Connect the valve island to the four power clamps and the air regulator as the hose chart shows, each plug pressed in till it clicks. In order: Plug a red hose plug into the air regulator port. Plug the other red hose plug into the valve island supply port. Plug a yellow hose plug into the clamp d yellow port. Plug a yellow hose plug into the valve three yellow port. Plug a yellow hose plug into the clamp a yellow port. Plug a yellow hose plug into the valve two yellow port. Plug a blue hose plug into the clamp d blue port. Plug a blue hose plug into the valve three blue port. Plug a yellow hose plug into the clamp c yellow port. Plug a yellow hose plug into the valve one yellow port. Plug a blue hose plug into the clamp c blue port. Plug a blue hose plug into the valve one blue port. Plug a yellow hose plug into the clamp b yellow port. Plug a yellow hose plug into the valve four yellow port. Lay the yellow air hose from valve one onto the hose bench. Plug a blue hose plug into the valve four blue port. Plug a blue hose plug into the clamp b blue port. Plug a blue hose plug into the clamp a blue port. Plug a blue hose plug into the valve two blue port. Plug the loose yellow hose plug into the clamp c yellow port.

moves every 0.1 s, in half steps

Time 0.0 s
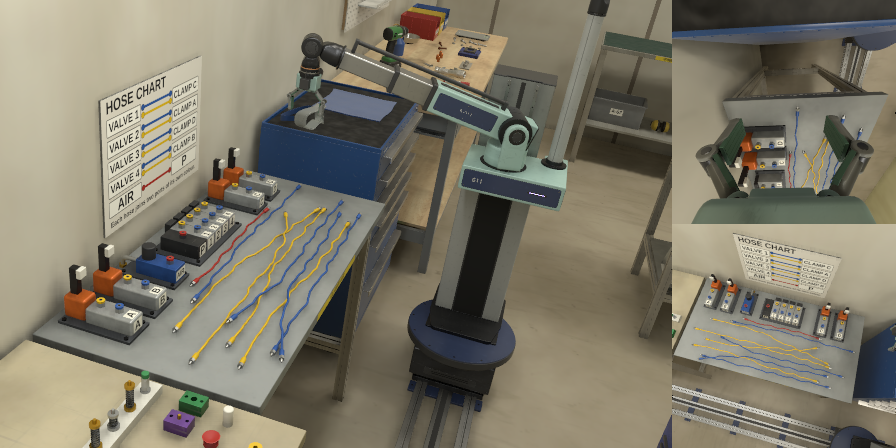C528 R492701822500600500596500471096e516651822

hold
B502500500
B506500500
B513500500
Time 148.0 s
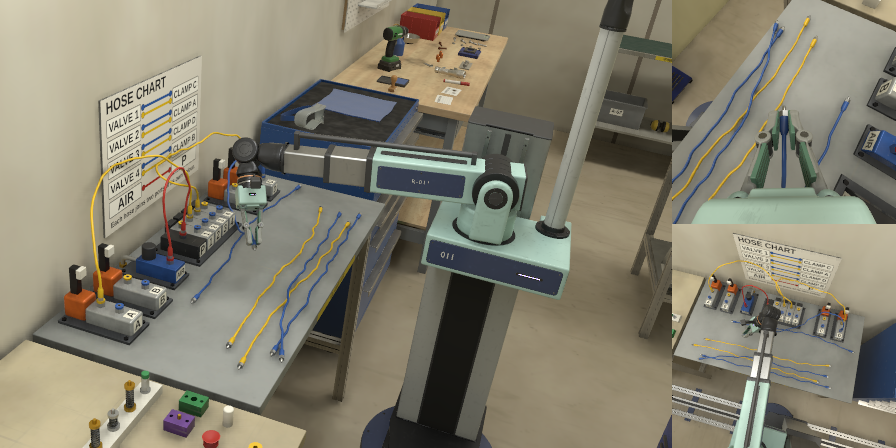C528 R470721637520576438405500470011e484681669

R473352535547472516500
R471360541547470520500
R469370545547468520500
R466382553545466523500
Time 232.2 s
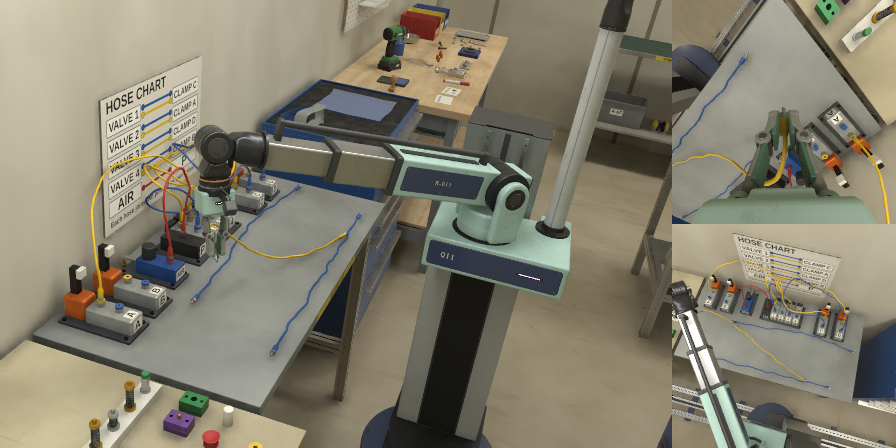C528 R454697575507599489416500446011e473645590

R426484553537458529500
R426492553535458531500
R430500552533458533500
R432508550531456535500
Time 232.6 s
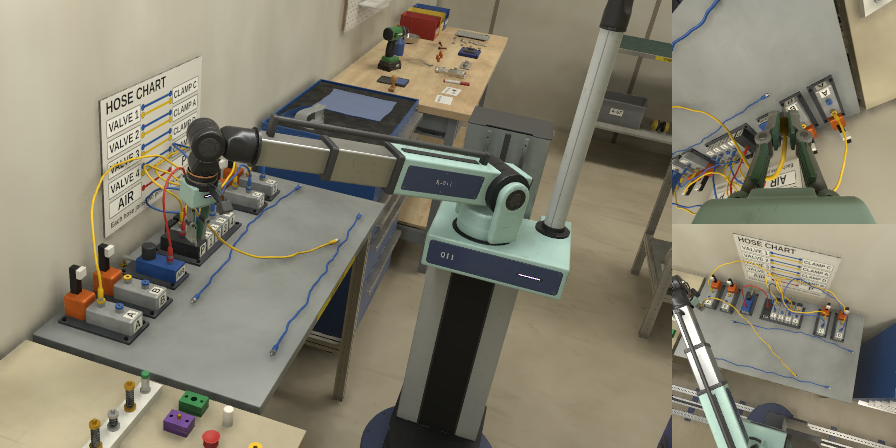C528 R442695584490599509431500428011e470643588

R436516548529456537500
R438526546527458539500
R443536544523458539500
R445550542521458539500
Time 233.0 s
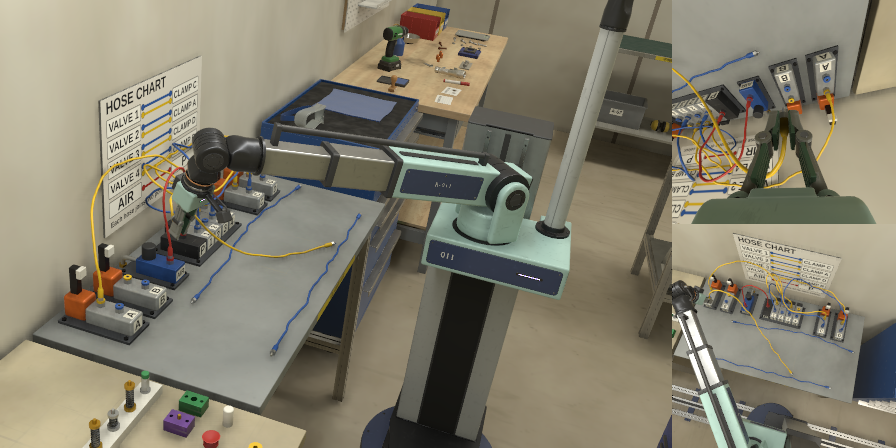C528 R432698592467592519450500413011e474650590

R445574538517462539500
R441600534513466536500
R433620530509476526500
R427628526
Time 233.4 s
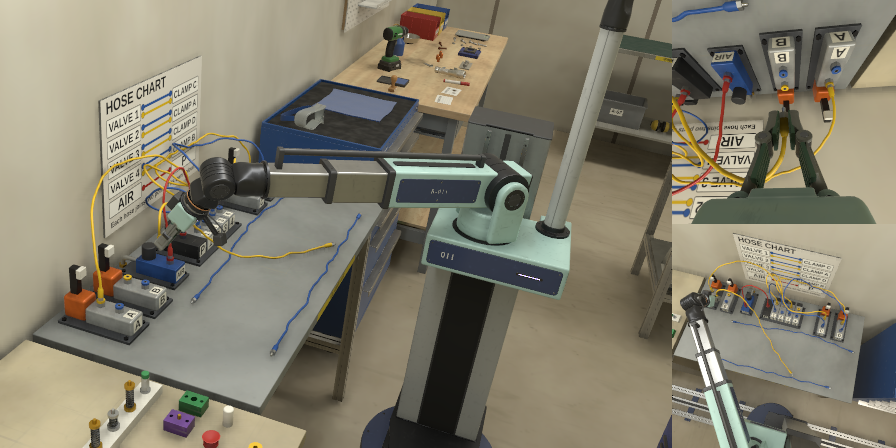C528 R422713598446582518468500405011e476667596

R419616527502494506500
R415598527
R425568523
R439544518
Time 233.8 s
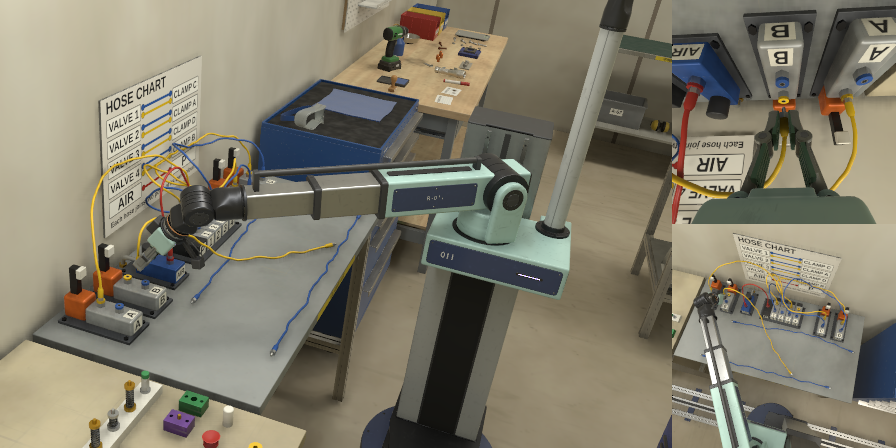C528 R408730602443580518471500404011e464682600

R460522511
R478510507
hold
R496500502
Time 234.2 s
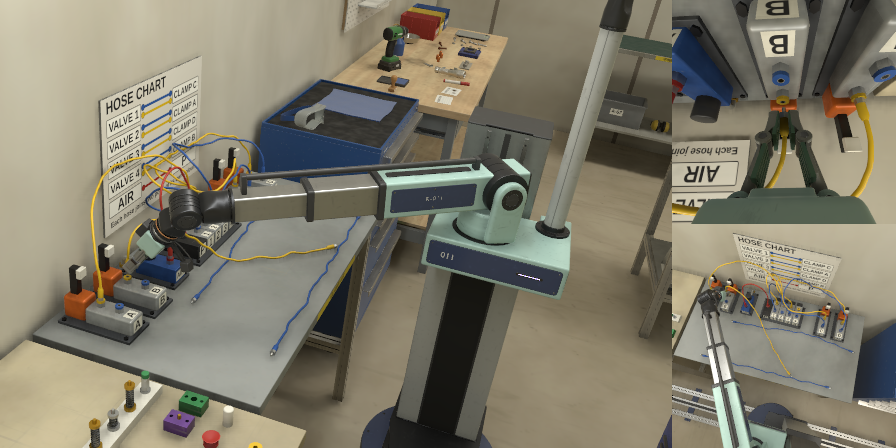C528 R403733604443580518471500404011e459685601

hold
hold
hold
R500500500
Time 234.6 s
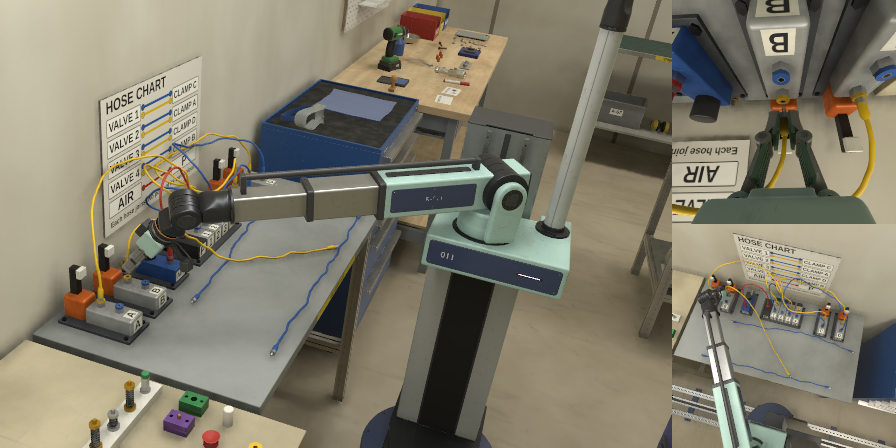C528 R403733604443580518471500404011e459685601

hold
hold
hold
hold
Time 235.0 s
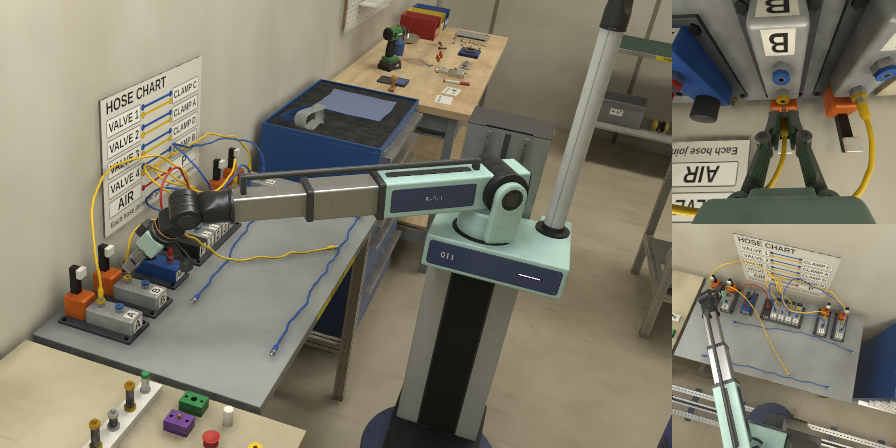C528 R403733604443580518471500404011e459685601

R500502500
R500504502
R498510502498500496500
R498514502498500494500
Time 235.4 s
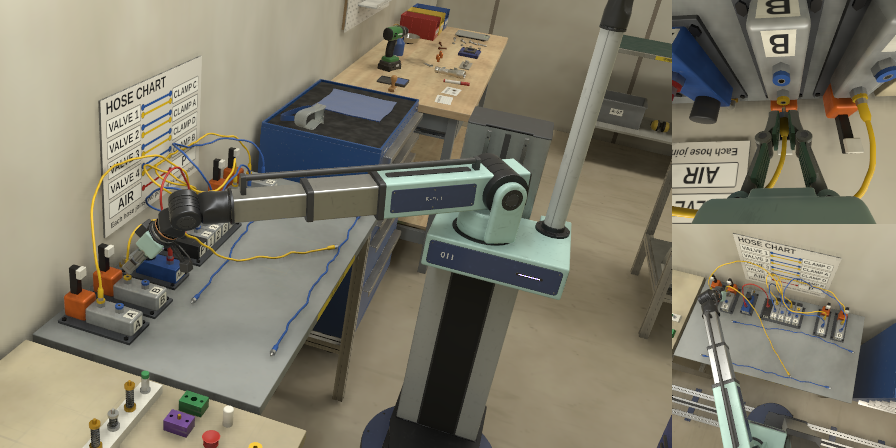C528 R403733604443581517471500404011e459685601

R498518502498500492500
R498520502498500492500
R498522502
R500524500498500494500
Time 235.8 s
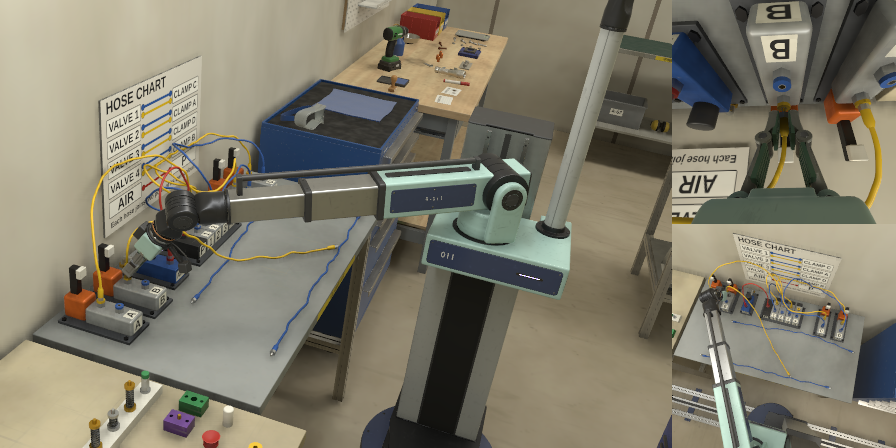C528 R402736605446583516471500404011e457687602

R500528500
R498532500
R498532500500500494500
R498528500
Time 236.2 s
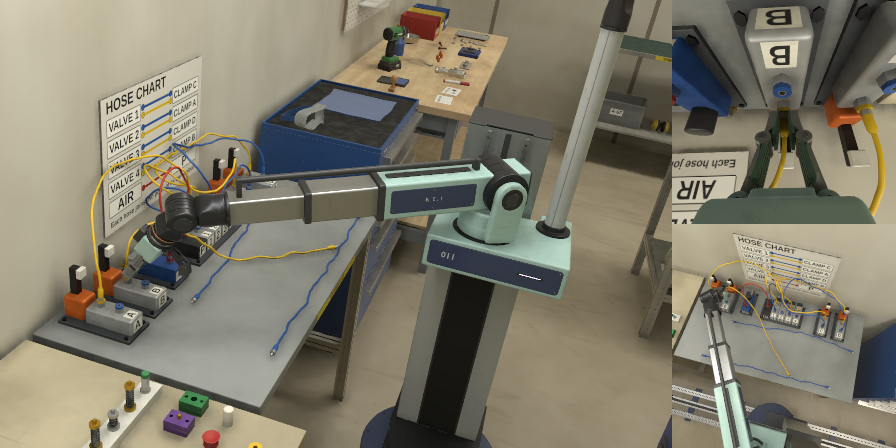C528 R402737605446583516471500404011e456688602

R500526500500500498500
R500526500500500500500
R500526500502500502500
R500524500502500502500
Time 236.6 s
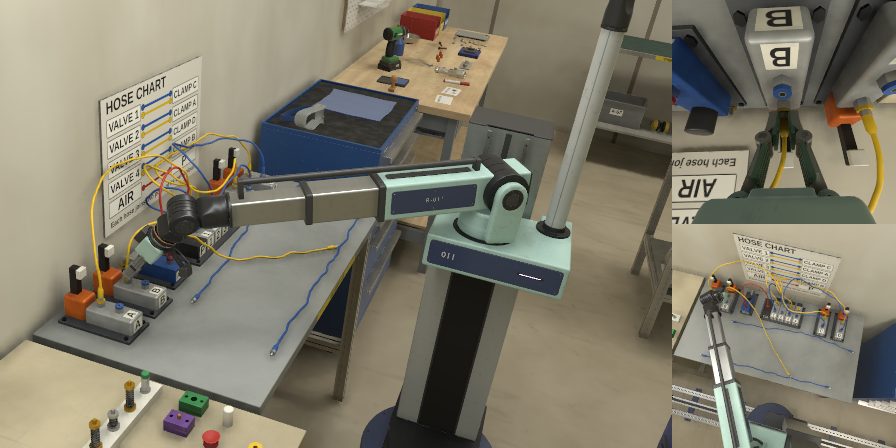C528 R402738604444581516471500404011e458689602

R500518500
R500510500500500500500
R500502500
R500498500500500500500
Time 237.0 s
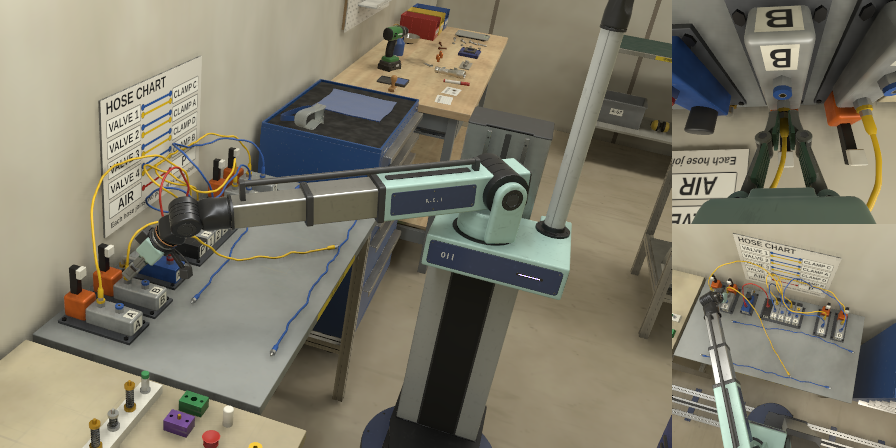C528 R403738604443580517471500404011e459689602

R500496500
hold
hold
R500496500500500502515
hold
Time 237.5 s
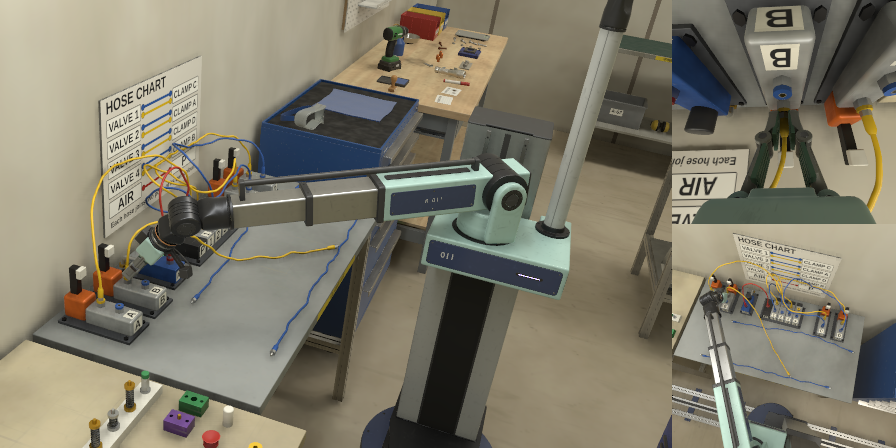C528 R402737604443580517471500404012e459689602

hold
hold
R504498500
R508492498
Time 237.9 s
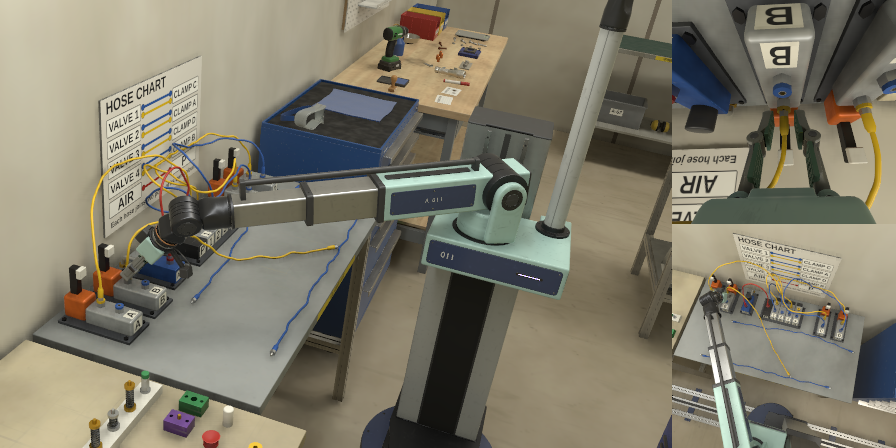C528 R403737604442580517471500404026e459689602

R520474495500500498500
R540448491500498494500
R562418488498494488500
R582394489495488482500
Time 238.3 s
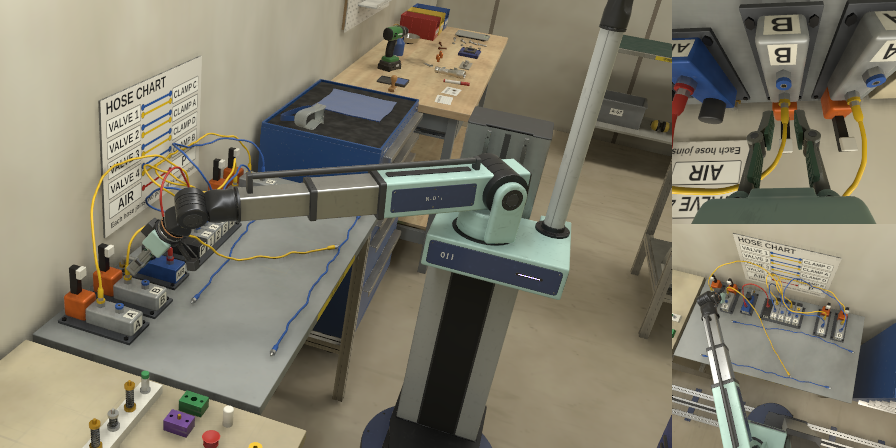C528 R408730603444582516472500404026e464682601

R598384499493484476500
R608384512493480470500
R615392532493478466500
R618402552495476464500
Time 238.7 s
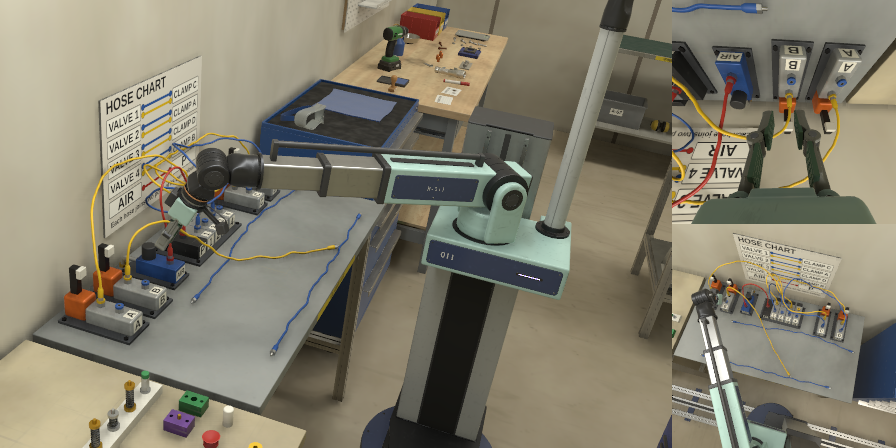C528 R425711605456589508482500402026e474662607

R618414570495476462500
R617426586497476462500
R613438602499476462500
R608448614499476462500
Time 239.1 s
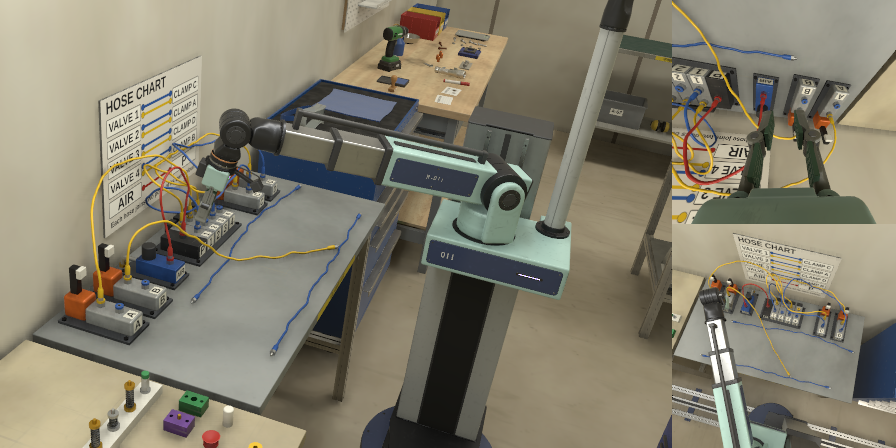C528 R444697618475597501496500400026e483647621

R600458625501476462500
R593466635501476462500
R585476641503476466500
R579484647503476472500
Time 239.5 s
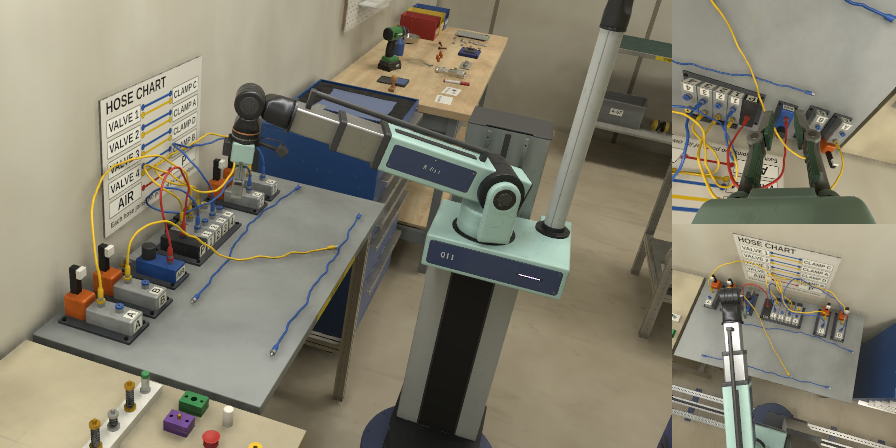C528 R460691639495600499510500401026e487640640

R573494650505476476500
R569504654505474480500
R565516654507474478500
R563530654507474474500
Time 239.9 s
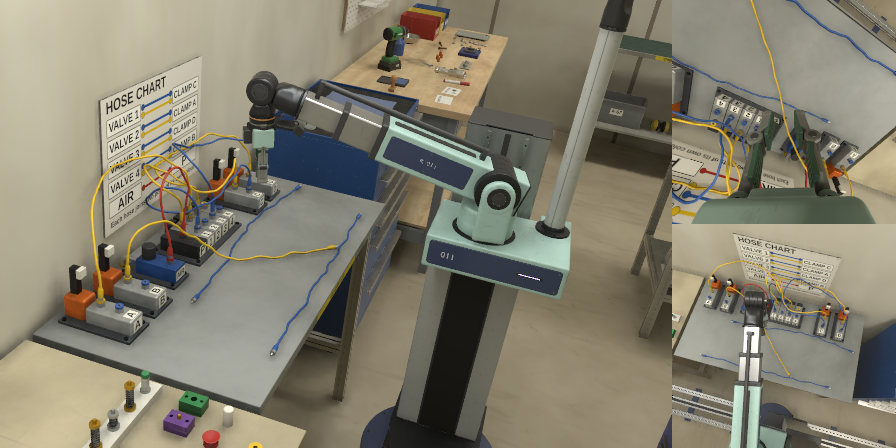C528 R472691663507600501524500403026e492640660

R561548648511474470500
R559568640513474466500
R556588626517474463500
R554610610517474463500
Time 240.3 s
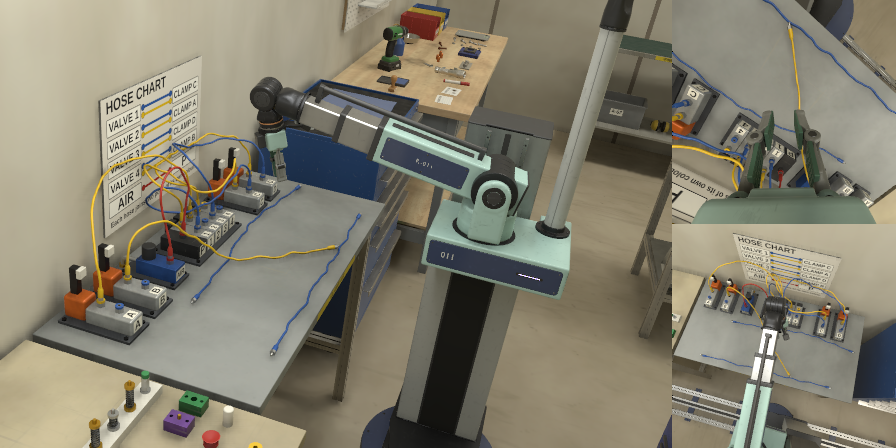C528 R482700687524597510538500408026e492650676

R547626590519476463500
R540638571521480461500
R530638553521484463500
R521632535521488465500
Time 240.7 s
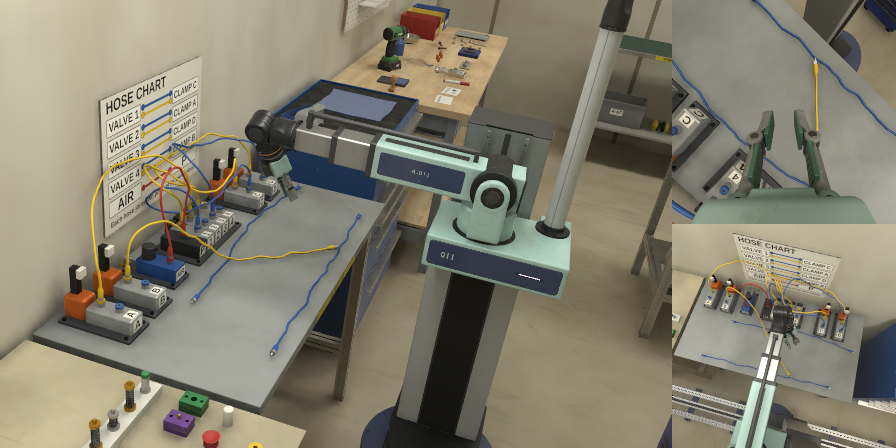C528 R489722699542588523549499413026e490672680

R513612522517492471500
R506588512513496482500
R502560504508498490500
R502536502
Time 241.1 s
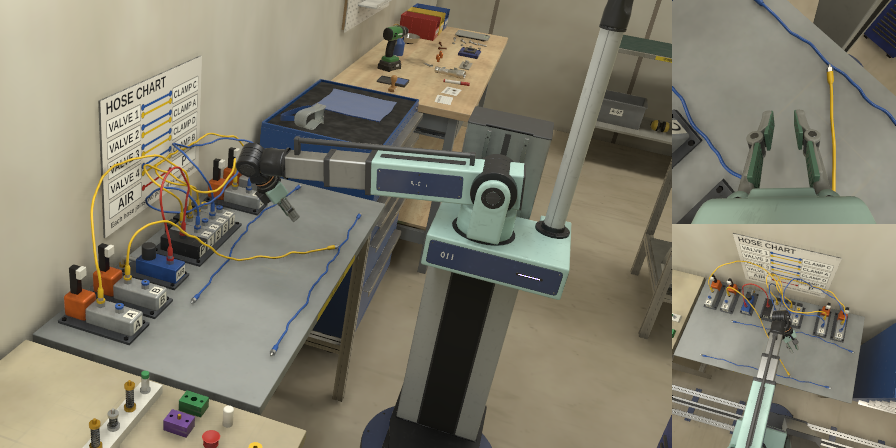C528 R491738702552579531552500414026e485690679

R500518500
R500508500
hold
hold
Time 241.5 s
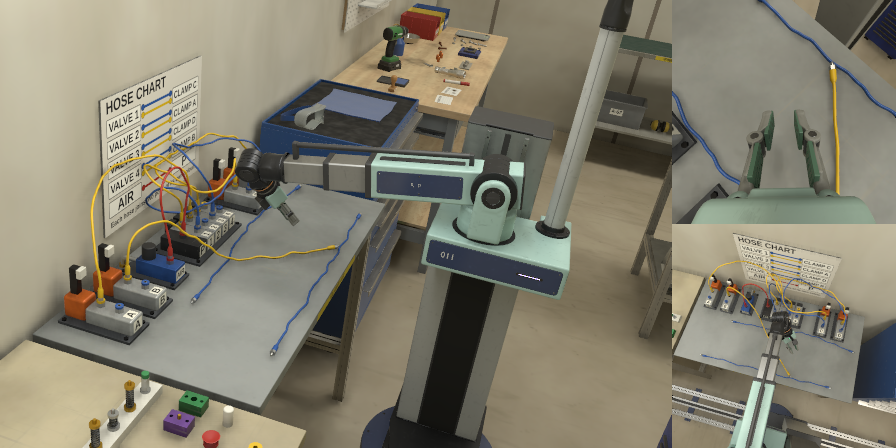C528 R491740702553579532552500415026e485692678

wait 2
R508502498502500498495
R520502493504500496500
R548506484506500492500
R571508478508502488500
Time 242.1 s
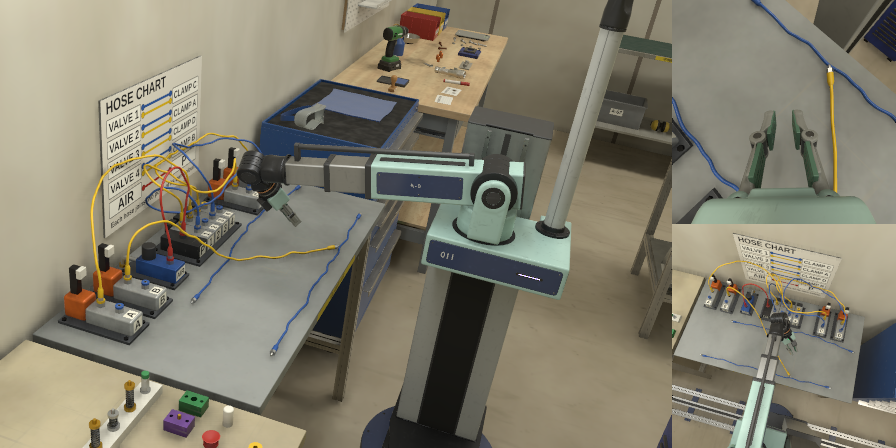C528 R494741701554577533552500415021e487693677

R593514471509502484500
R599518469509502482500
R599524471509500482500
R595532475509502484500
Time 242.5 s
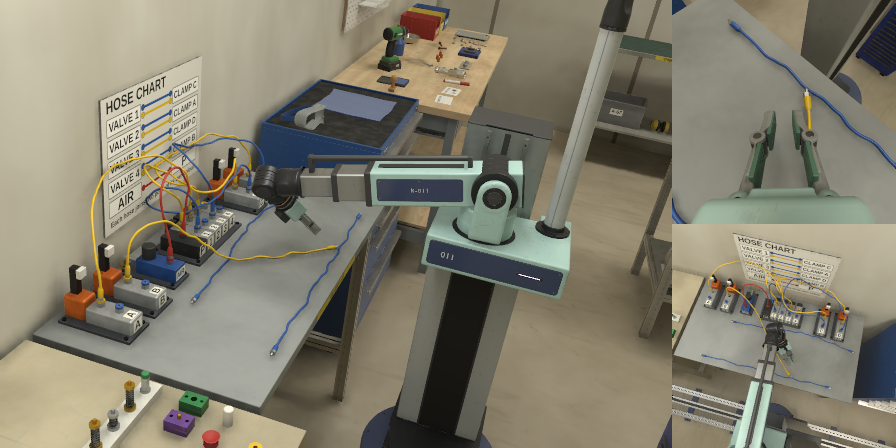C528 R510744696561570537551500414021e499699671

R579540483508502488500
R562546490506502490500
R538544495
R520538497
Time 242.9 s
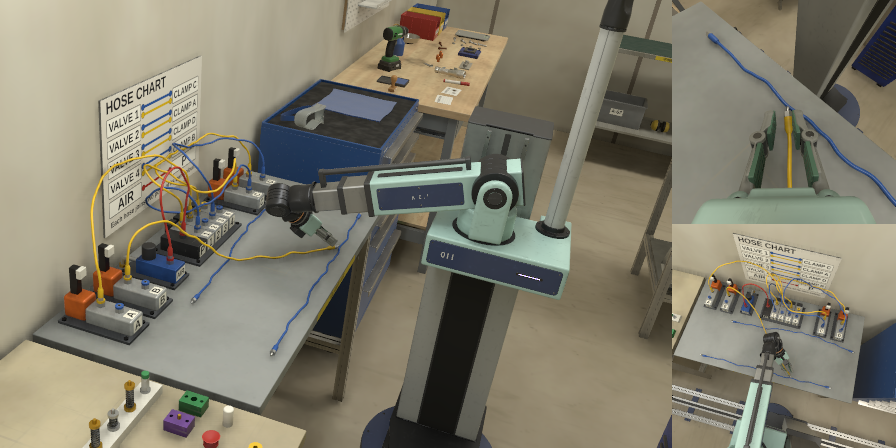C528 R521751694566564539551500414021e507707668

R508526500
hold
R500508500
R500502500
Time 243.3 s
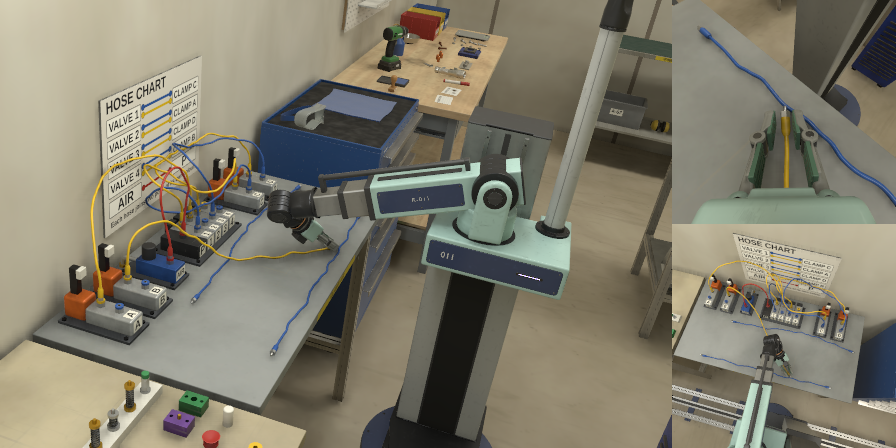C528 R522754694566564539551500414021e508710668

hold
hold
R500500500500500500479
hold
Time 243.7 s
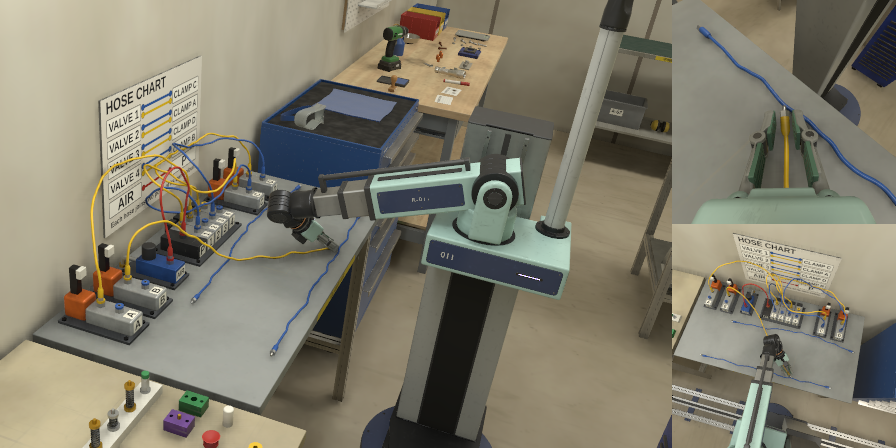C528 R522754694566564539551500414019e508710668

hold
hold
hold
hold
R498494498500500502500
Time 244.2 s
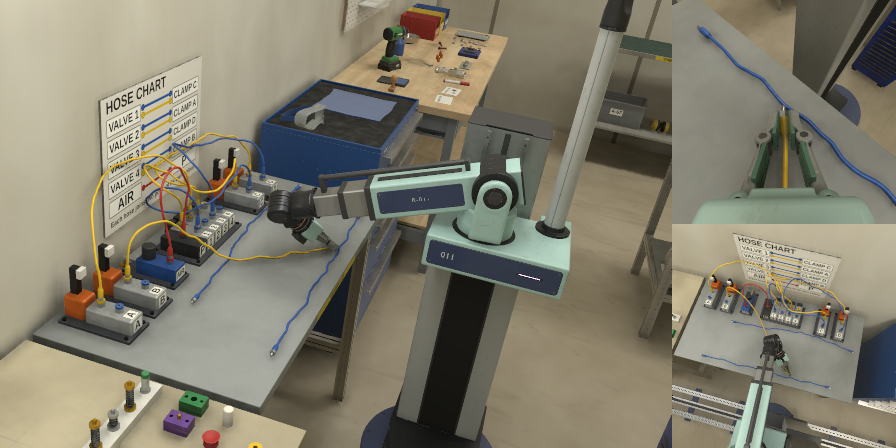C528 R522754694566564539551500414011e508710668

R494482496498500504500
R486454494492502512500
R480424493487506522500
R474396495481508535500
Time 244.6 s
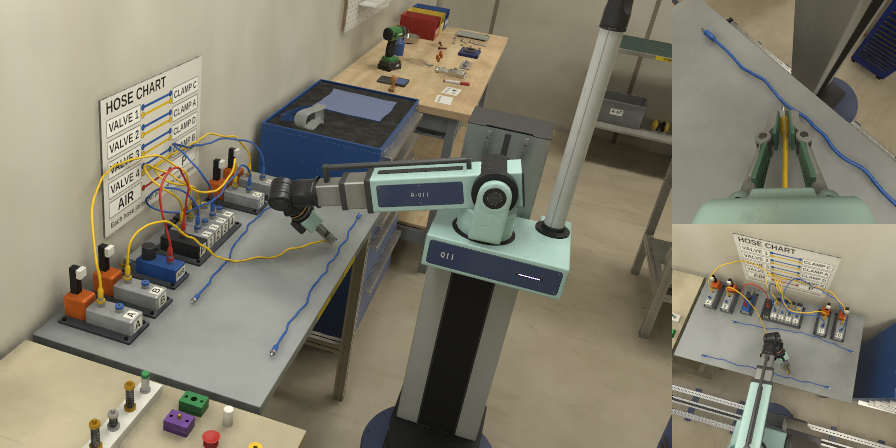C528 R520746693561571534549500413011e508702668

R470378499477512541500
R464364505477514543500
R456356511479516543500
R450352516481518543500
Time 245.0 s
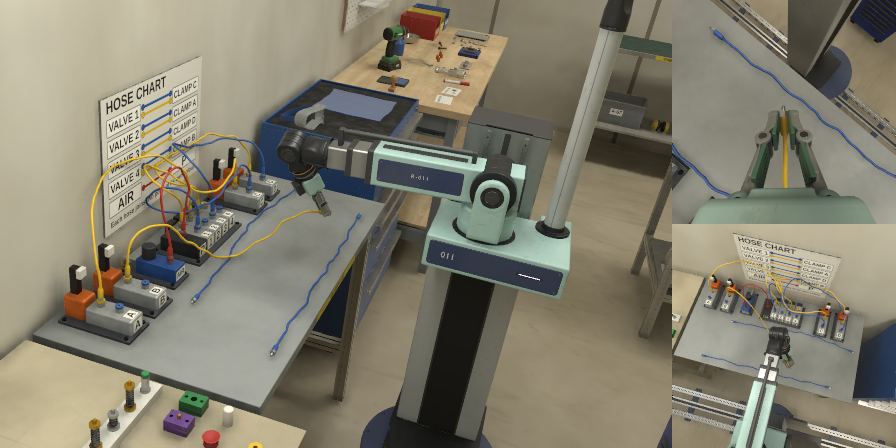C528 R513723694544588520542500409011e512677675

R445352520483520543500
R437354524483522543500
R425360527483524545500
R411366529486528547500
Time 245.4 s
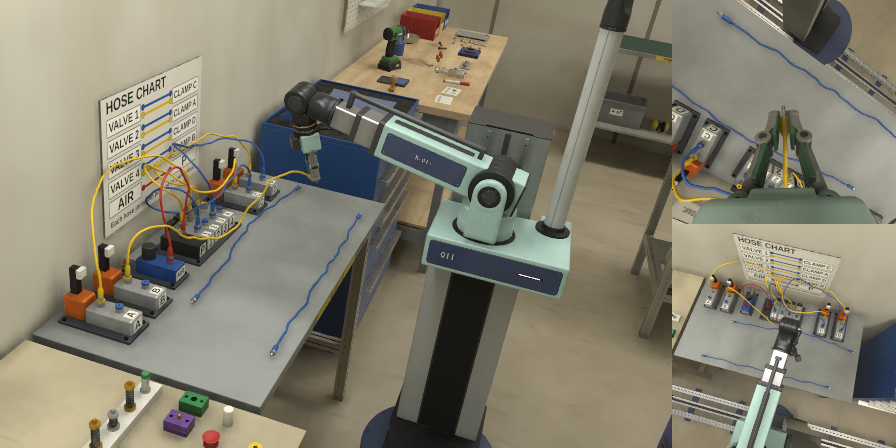C528 R502699698522597507530500405011e513652684

R399376527488530548500
R385386528490532546500
R375398528491532542500
R363412529495532540500
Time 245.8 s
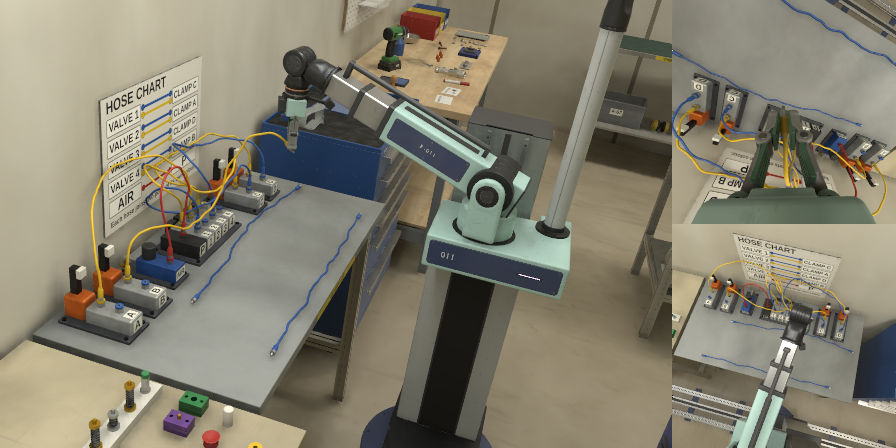C528 R484681702497600500512500401011e508634692

R355426529497532540500
R353440527500532546500
R355456527500530550500
R359474525502528554500
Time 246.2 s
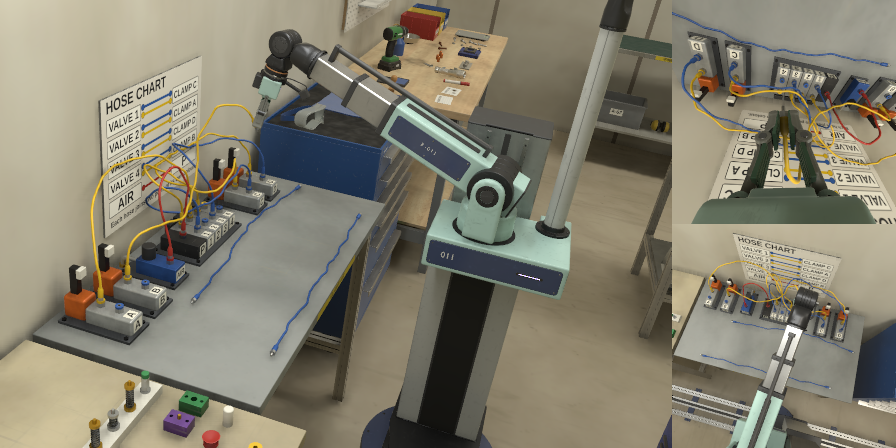C528 R460671707472596502494500400011e498625696

R361496525504528554500
R365530525508526552500
R375566522508524548500
R399604517509520542500
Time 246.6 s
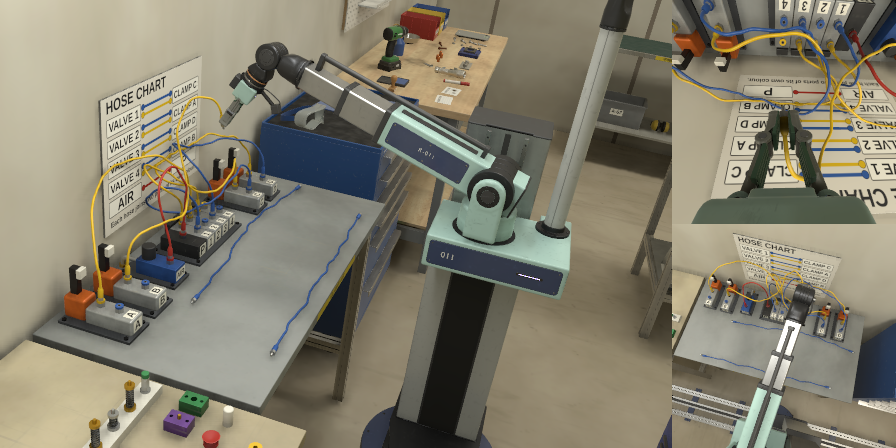C528 R438676711448584511479500402011e491633696

R426632512507516532500
R456652505507512524500
R476660503505508516500
R490662500504506512500
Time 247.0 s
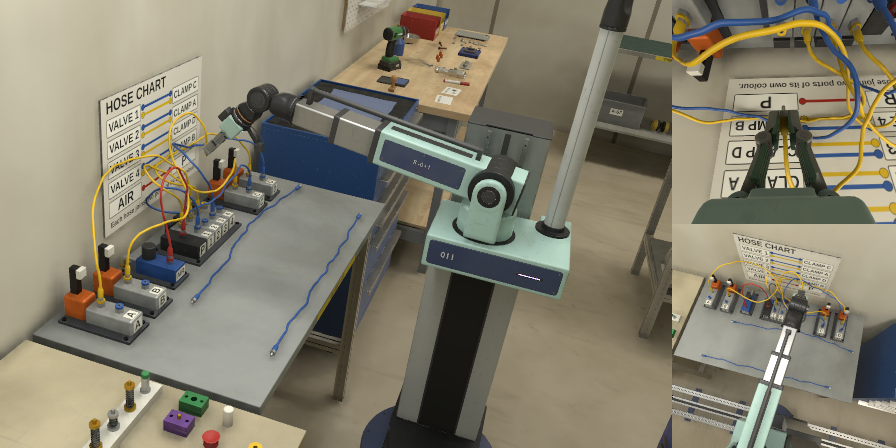C528 R429701712438576518473500404011e488656694

R498658498
R504646498502502504500
R506630498
R506602498500502502500
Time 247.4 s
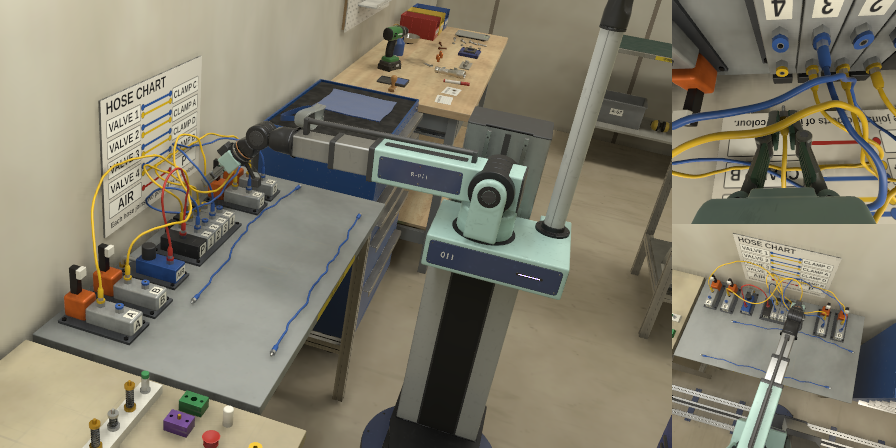C528 R430724712436574519471500404011e489679693

R504576498
R502546500500500500500
R502526500
hold
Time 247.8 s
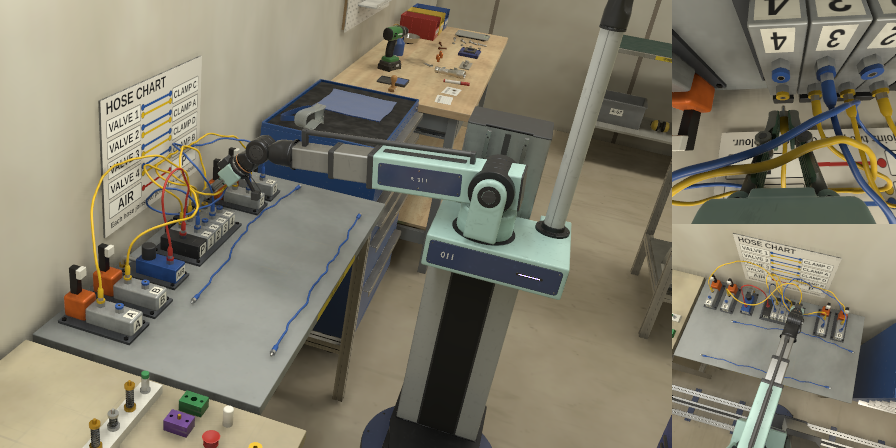C528 R430732712436574519471500404011e490687692

R500504500
hold
hold
hold
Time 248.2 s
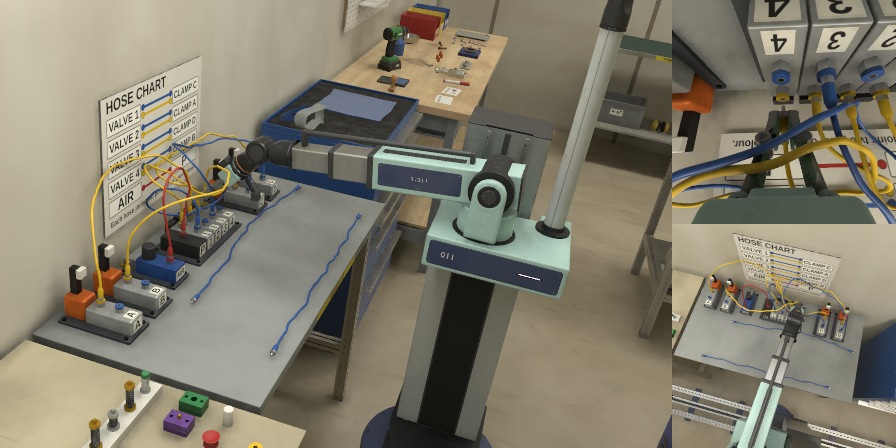C528 R430733712436574519471500404011e490688692

hold
hold
hold
hold
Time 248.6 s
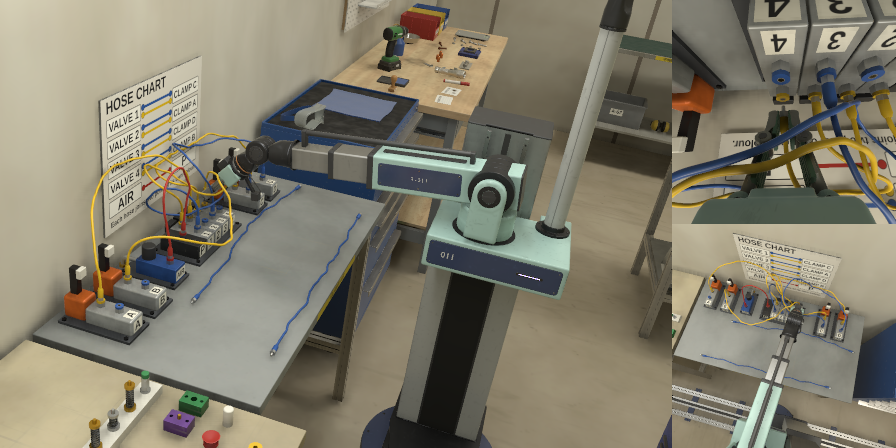C528 R430733712436574519471500404011e490688692

hold
hold
hold
hold
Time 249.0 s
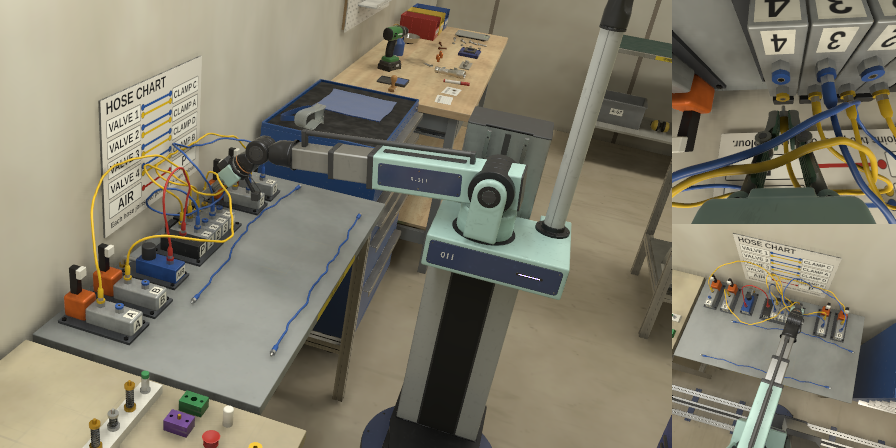C528 R430733712436574519471500404011e490688692

hold
hold
hold
hold
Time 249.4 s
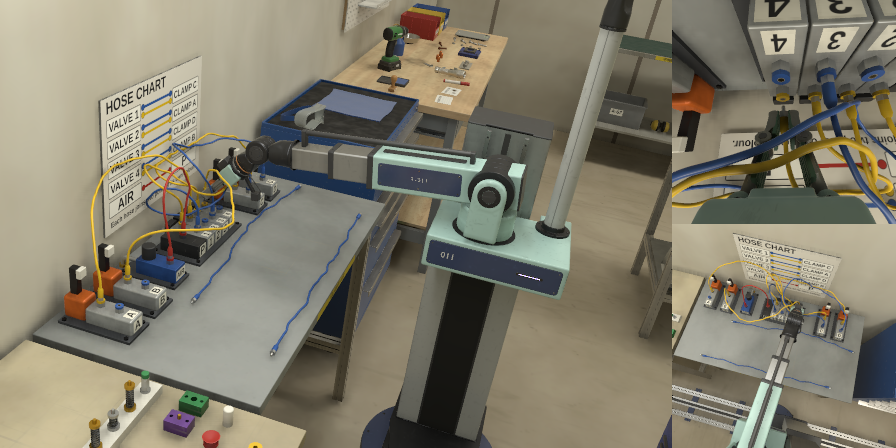C528 R430733712436574519471500404011e490688692

hold
hold
hold
hold
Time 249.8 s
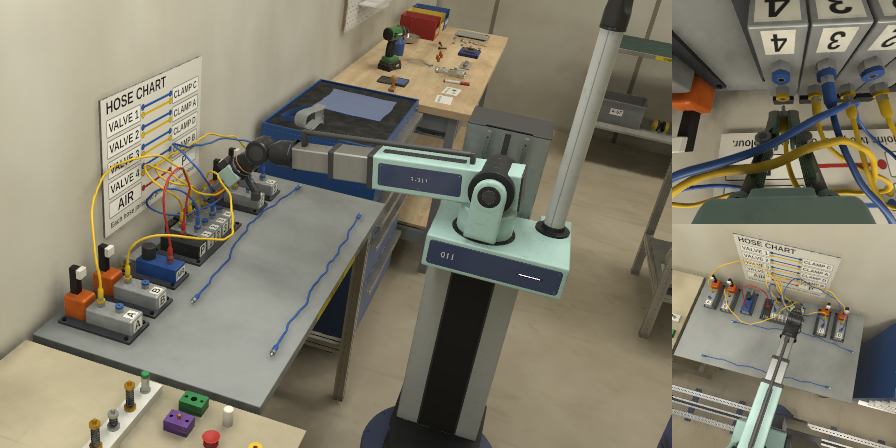C528 R430733712436574519471500404011e490688692

hold
hold
R500502500
R500504502500500498500
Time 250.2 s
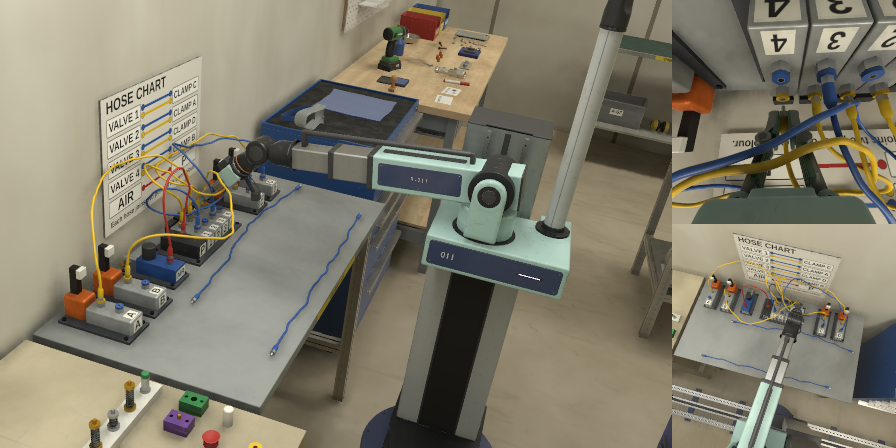C528 R430733712436574519471500404011e490688692

R500510502498500496500
R500514502498500494500
R500520502498500494500
R500522502498500492500
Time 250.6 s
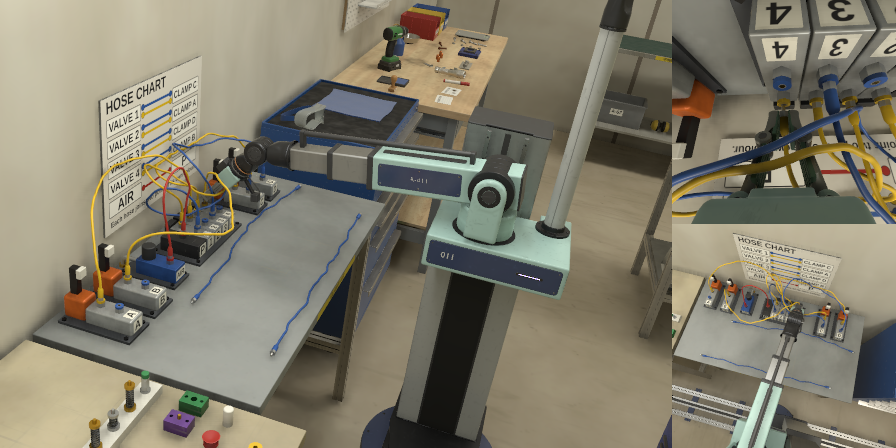C528 R430735712438576519471500404011e489689693

R500522500
R500524502498500494500
R500528502498500494500
R500532502
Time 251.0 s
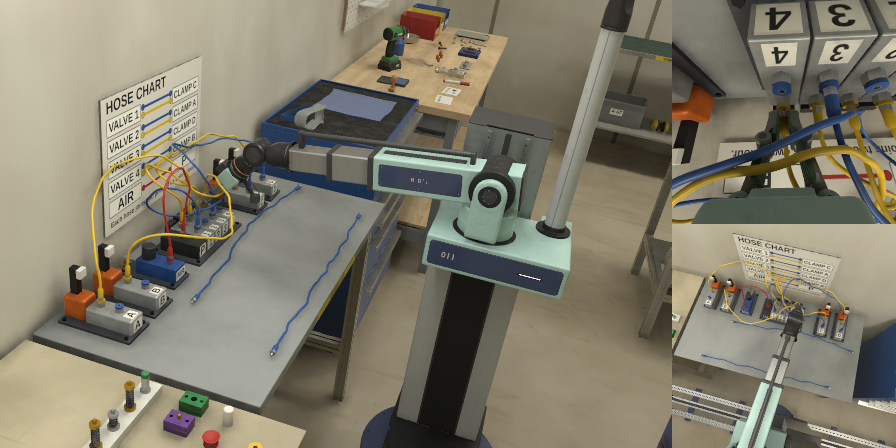C528 R430736712438577518471500404011e488690693

R500532502
R500526502
R500526500500500496500
R500526500500500498500
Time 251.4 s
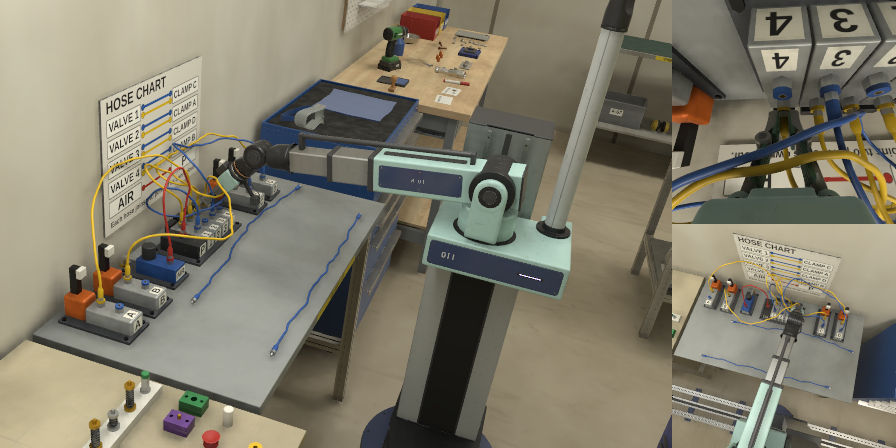C528 R430737712438576519471500404011e488691693

R500526500500500500500
R500524500500500500500
R500516500500500500500
R500508500
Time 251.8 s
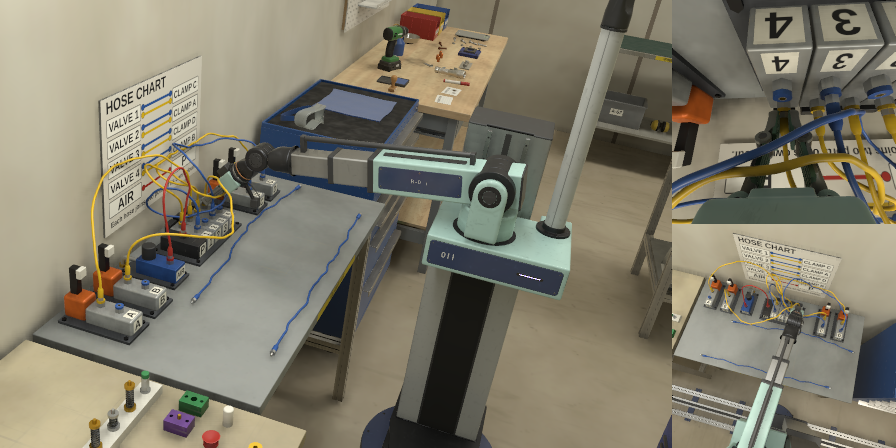C528 R430738712435574519471500404011e489692693

R502500500500500498500
R502496500500500500500
R502494500
hold
hold
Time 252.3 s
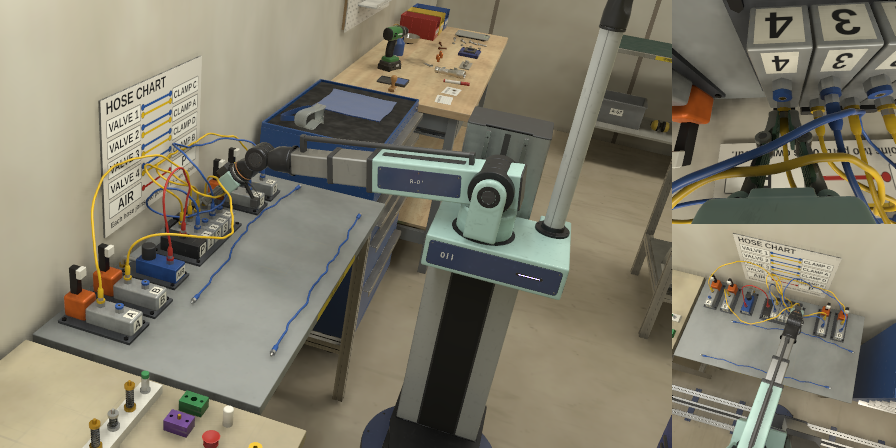C528 R430738712436574519471500404011e490692693

R502494500500500502515
hold
hold
R502500500500500500500
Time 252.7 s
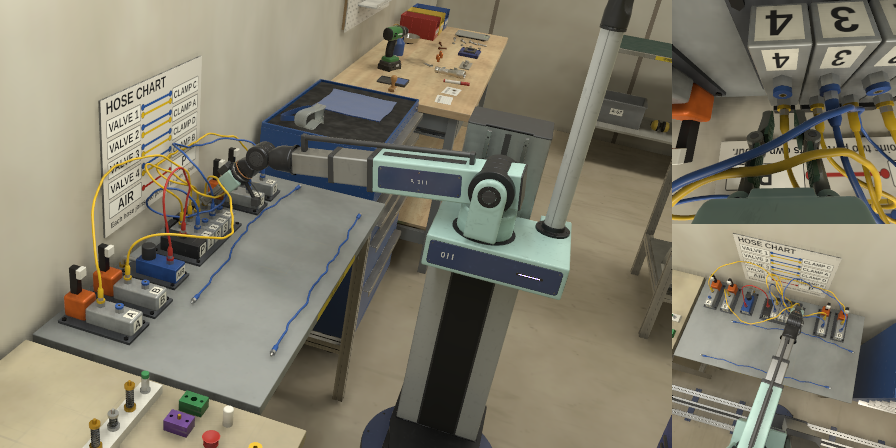C528 R430737712435574519471500404026e490691693

hold
hold
R502498500
R506492498
R522474493500500498500
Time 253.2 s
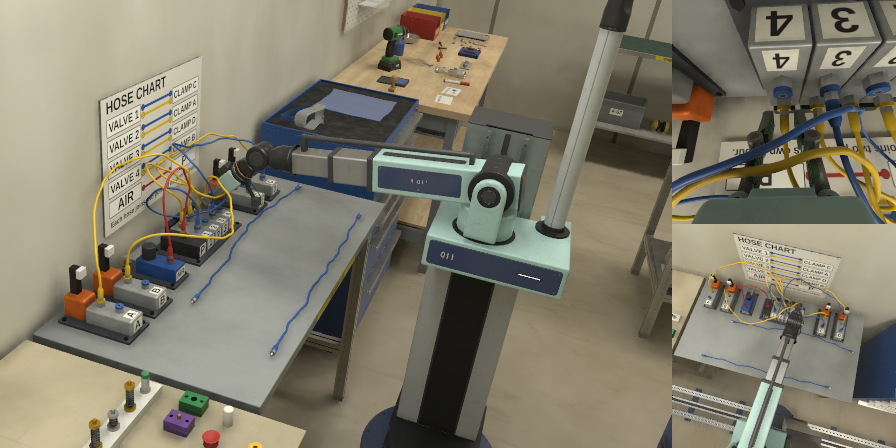C528 R430737712435574519471500404026e490691693

R544450487
R567424478498500494500
R585402467496500488500
R593388457495500482500
